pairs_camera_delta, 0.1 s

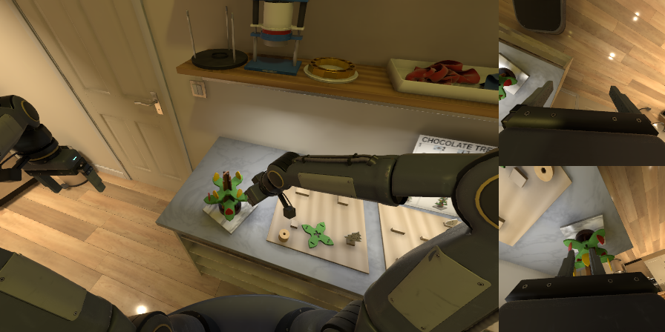R 18 103 628, -30 42 86, -79 40 -47, 27. L -474 59 536, 0 71 71, -100 2 -2, 110. Base. Camera 1586, 0 -70 -71

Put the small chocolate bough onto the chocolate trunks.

R: position x=+42 y=+11 z=+3 rotation rx=-3.6 ry=+4.6 rz=+1.8 grip=+40 | L: position x=+0 y=+0 z=+0 | base forward=+0 left=+0 turn_left=+0.0
